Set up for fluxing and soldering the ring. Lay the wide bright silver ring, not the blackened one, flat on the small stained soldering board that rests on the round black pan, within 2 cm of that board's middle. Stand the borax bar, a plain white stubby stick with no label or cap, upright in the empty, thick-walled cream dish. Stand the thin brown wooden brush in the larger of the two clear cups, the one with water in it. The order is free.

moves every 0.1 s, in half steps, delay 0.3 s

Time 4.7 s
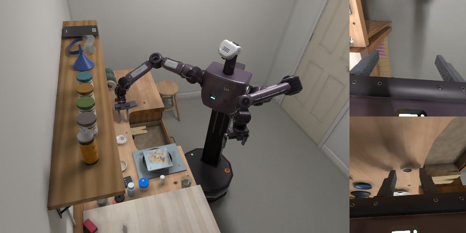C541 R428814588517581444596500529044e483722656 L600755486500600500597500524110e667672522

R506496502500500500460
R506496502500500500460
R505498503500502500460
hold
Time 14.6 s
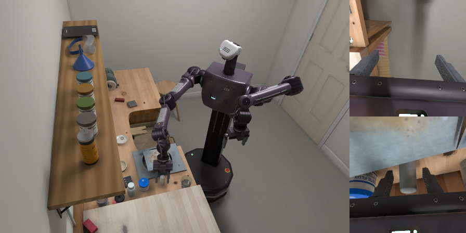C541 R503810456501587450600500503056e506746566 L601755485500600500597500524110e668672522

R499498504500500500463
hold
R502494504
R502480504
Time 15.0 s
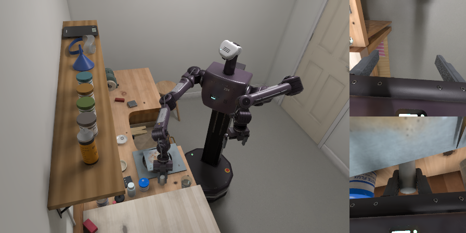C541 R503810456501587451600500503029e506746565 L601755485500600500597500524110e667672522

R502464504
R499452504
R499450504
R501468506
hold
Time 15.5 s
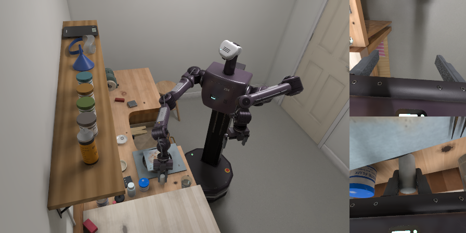C541 R503806456502587451600500503029e505745566 L601755485500600500597500524110e668672522

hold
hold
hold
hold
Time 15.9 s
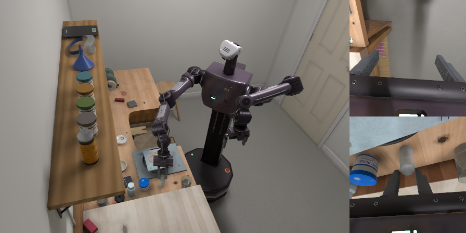C541 R503799456501587451600500503030e505742565 L601755486500600500597500524110e668672522

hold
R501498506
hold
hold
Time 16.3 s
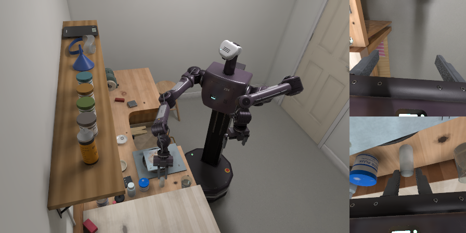C541 R503799456502587451600500503030e505742565 L601755485500600500597500524110e667672522

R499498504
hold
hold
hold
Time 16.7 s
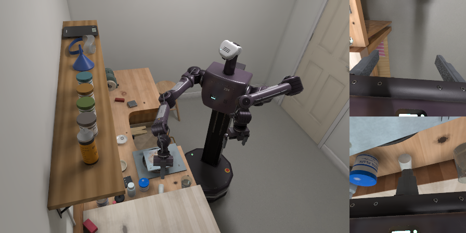C541 R503800456501587451600500503000e505742565 L601755485500600500597500524110e667672522

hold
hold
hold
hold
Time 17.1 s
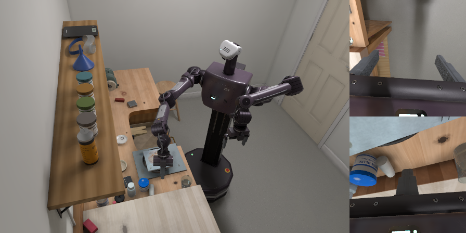C541 R503799456502587451600500503000e504742566 L601755485500600500597500524110e667672522

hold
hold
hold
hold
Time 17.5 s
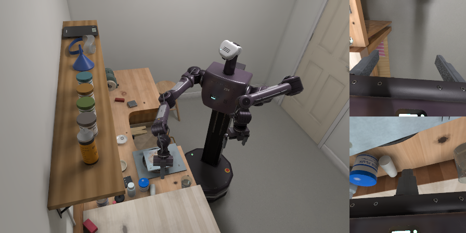C541 R503799456501587451600500503000e504742566 L601755485500600500597500524110e667672522

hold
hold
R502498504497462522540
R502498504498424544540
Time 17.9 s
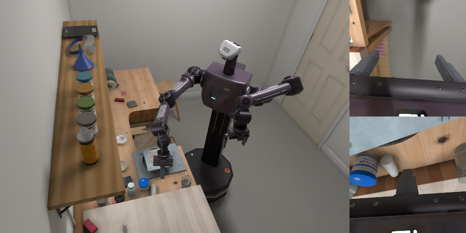C541 R503799456501587451600500503000e504742566 L601755485500600500597500524110e667672522

R499498504499412549540
R499498504498412551540
R501498503498412551528
R502498504499410552500e505472492
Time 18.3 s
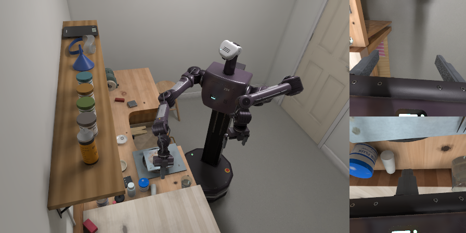C541 R503799456501587450594516530001e504741566 L601755485500600500597500524110e667672522

R501498506499410552500
R499498504498412551500
R501498503498412551500
R499498504498410551500
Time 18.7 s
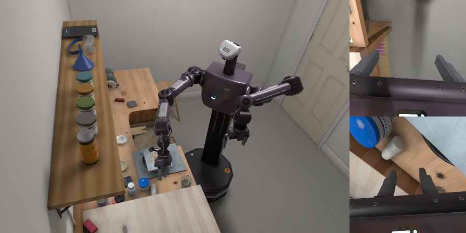C541 R503800456501587450542545579043e503735566 L601755485500600500597500524110e667672522

R502498504499410549500
R499498504498412551500e507470493
R501496503498412551500 Le491500496
R499498504498412551500 L501500503
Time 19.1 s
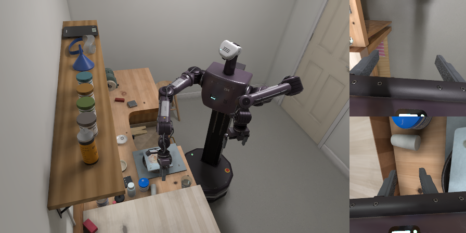C541 R503800456502587450465547581043e502730566 L601755485500600500597500524110e667672523

R501500506499412552500e512472493
R500494500497418548500
R495496489494456532500
R488496478488496514500
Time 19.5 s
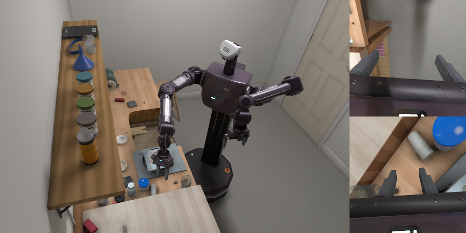C541 R503800456502587450409522536043e502725565 L601756486500600500597500524110e667672522

R481496466485516509500
R479496460480522508500
R479494460478522507500
R478492461480522508500
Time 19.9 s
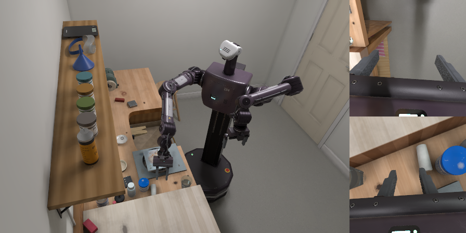C541 R501799453497584446400498502043e504721564 L601755485500600500597500524110e667672523

R481492466483520508500
R486494474484516506500
R493496488
hold
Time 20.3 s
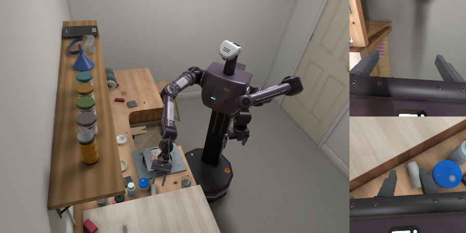C541 R496798444483575436402493519043e508725561 L601755485500600500597500524110e667672523

hold
hold
R493520503
R488542500500502500500
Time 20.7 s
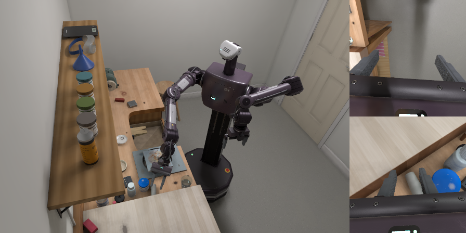C541 R494798440476570433404492526043e510727560 L601756485500600500597500524110e667672523

R488552500
R488546500
R489538502
R492530502
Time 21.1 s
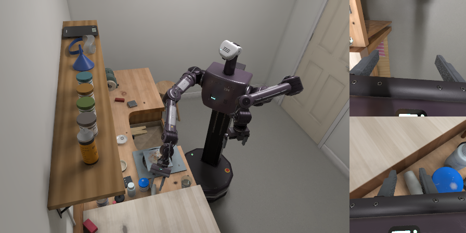C541 R493802439476570433404492527043e512731559 L601755486500600500597500524110e667672523

R495520504499500502500
R498512506
R498504506
hold
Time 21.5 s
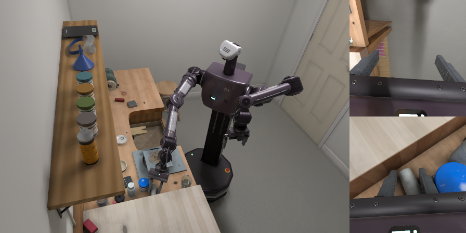C541 R490812438476570433404492527043e518738556 L601755485500600500597500524110e667672523

hold
R500496507500500500495
hold
hold
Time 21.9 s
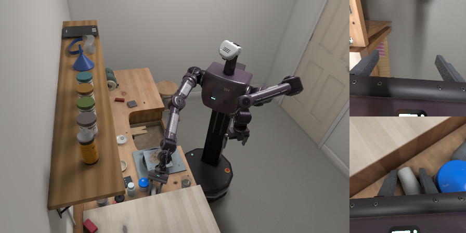C541 R490814438475570433404492527043e520740556 L601755485500600500597500524110e667672523

hold
hold
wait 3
R500496507500500500495
hold
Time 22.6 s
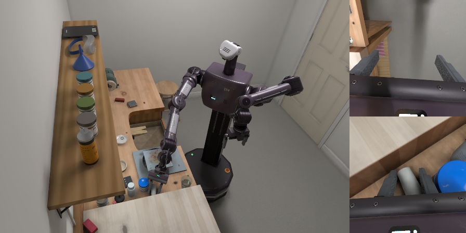C541 R490814438475570433404492527043e520740556 L601755485500600500597500524110e667672523

R502498508500500500495
hold
R502498508500500500495
hold
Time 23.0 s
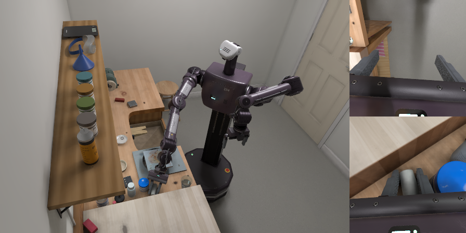C541 R490814438475570433404492527033e520741556 L601755485500600500597500524110e667672523

R502494508500500500495
R505480511500500500504
R508458510
R516436513
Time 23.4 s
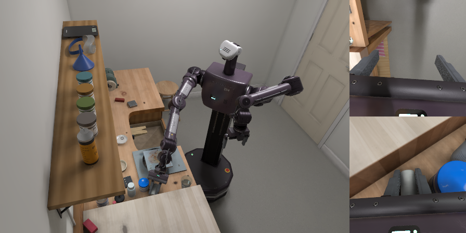C541 R490814438475570433404491527027e520740556 L601755485500600500597500524110e667672523

R519424515
R519424515
R517436511
R510464507
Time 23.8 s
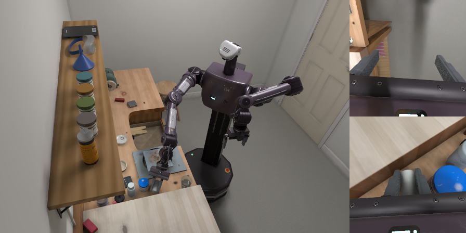C541 R493804439475570433404491527027e514733558 L601756485500600500597500524110e667672523

hold
R501498503
hold
hold
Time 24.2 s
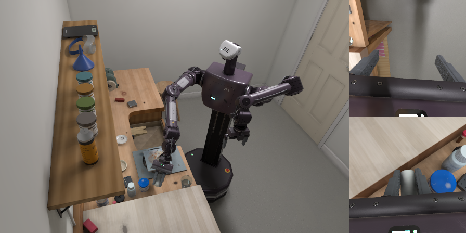C541 R495793440475570434404491527027e510725560 L601755485500600500597500524110e667672523

hold
hold
R498496506
hold
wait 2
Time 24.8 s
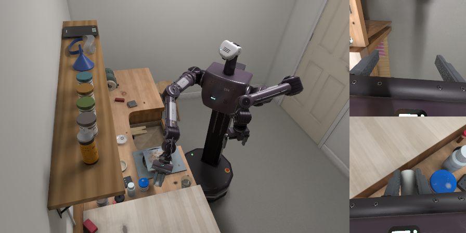C541 R495793440475570433404491527027e510724560 L601755485500600500597500524110e667672523

R507490519500492500500
R515482539501484498500
R520478556499480497500
R524482569501476496500
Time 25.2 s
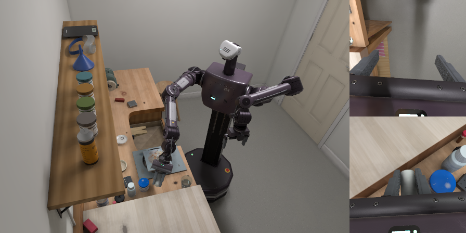C541 R495793441476570433404491526027e509724560 L601756485500600500597500524110e667672523

R529486579502472497500e445470562
R535488585502470497500
R538492592502468497500
R538496595502466497500
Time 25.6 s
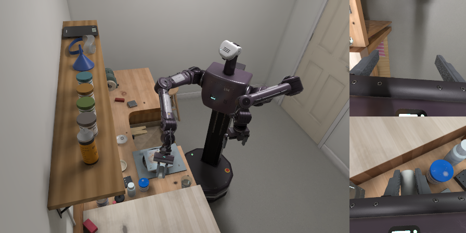C541 R500789453488571430401493510027e497718571 L601755486500600500597500524110e667672523

R538496595502466497500
R537500596502466497500
R539502597502466497500
R539506597502466497500e477502571
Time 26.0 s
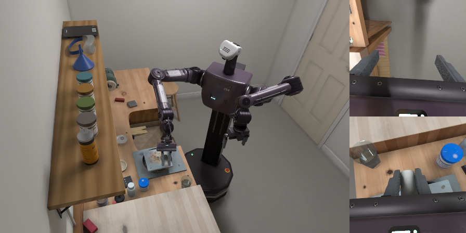C541 R508788473506572430401495486027e485714588 L601755485500600500597500524110e667672523

R537510596502466497500e483502566
R537514596502466497500e486506565
R537520593502468497500
R536528588502468497500
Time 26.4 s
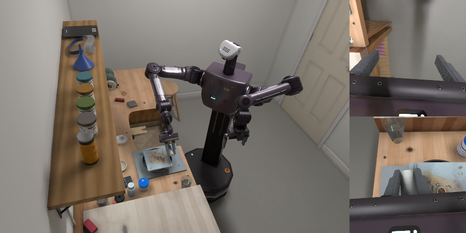C541 R516788493524572435408497462027e479714606 L600755486500600500597500524110e667672522

R529542569502474497500e494528532
R518552545502482497500e495536516
R511558524501490498500e498524492
R504554508e498520484
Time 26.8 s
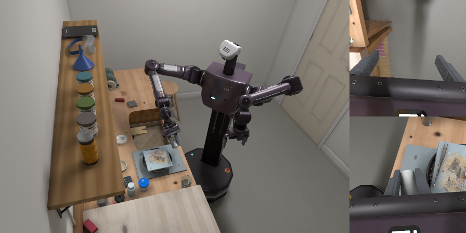C541 R523794512540572443419499441027e476716620 L600755486500600500597500524110e667672522

R503544502e500512478
R501536503e500510481
R501524503e502510487
R501516503500500500514
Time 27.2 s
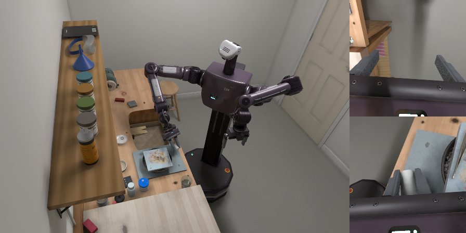C541 R525806517545572446423500436027e475722621 L600756485500600500597500524110e667672522

R502504501500500500511
hold
hold
hold
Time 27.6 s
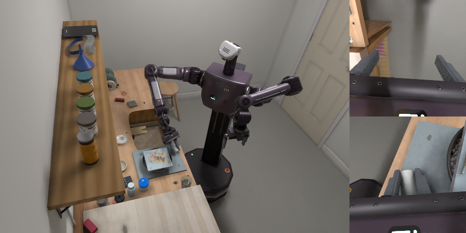C541 R525811517545572446423500436027e475724619 L600755486500600500597500524110e667673523

hold
hold
hold
hold
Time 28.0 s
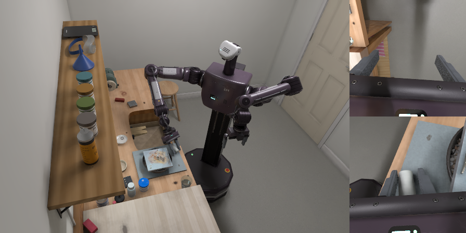C541 R525811517545572446423500436038e475724618 L600755486500600500597500524110e667673523

hold
R503500499
R504500498
hold
hold
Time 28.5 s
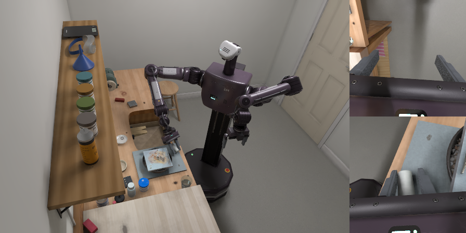C541 R525811517545572446423500436038e475724618 L600755486500600500597500524110e667673523

hold
R501498506509500508500
R499500509520502518500
R500500507525502521500
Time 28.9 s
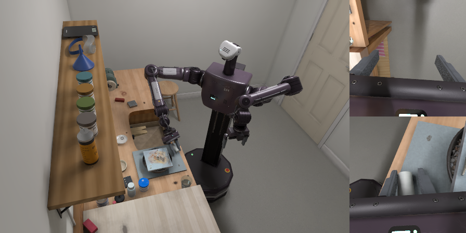C541 R525811516545572446423500436038e475724618 L600755485500600500597500524110e667673523

R499500504525500521500
R498500503525500521500
R498500506526500522500
R498500506526500522500
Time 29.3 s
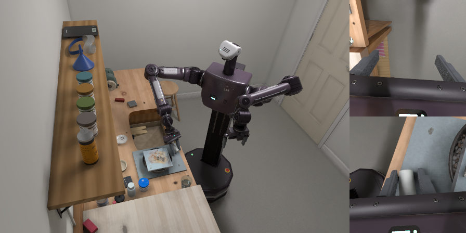C541 R525812518535583457422500437038e476720612 L600755486500600500597500524110e667673523

R498500506526500522500
R498498506525500521500
R498498506525500521500
R498498506526500522500
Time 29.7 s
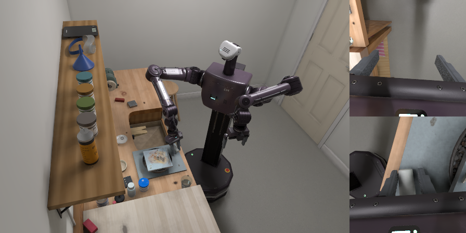C541 R524812518520595475422500437038e481714599 L600755485500600500597500524110e667673523

R500498507526500522500
R498500506525500521500
R498500506526500519500
R497498508527500520500
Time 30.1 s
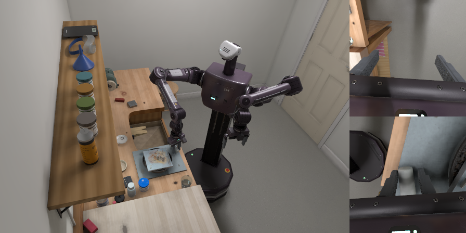C541 R524812519505600494422500437038e489709585 L600755485500600500597500524110e667673523

R497498508526500522500
R498500506525500521500
R497498505523500520500
R497498505514500512500
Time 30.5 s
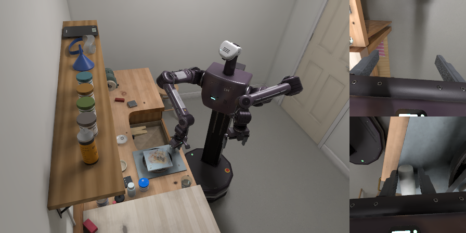C541 R523812520489598514422500437038e500707571 L601755485500600500597500524110e667673523

hold
hold
R499500504499500502495
hold
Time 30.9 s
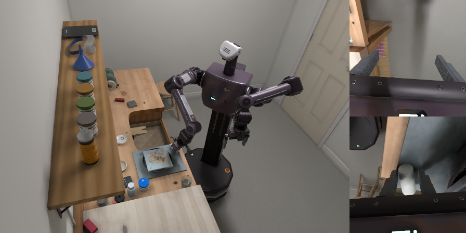C541 R523812521479594527422500437038e513708562 L601756485500600500597500524110e667673523

hold
R499498502500500500495
R499498502500500500495
R501498503500500500495
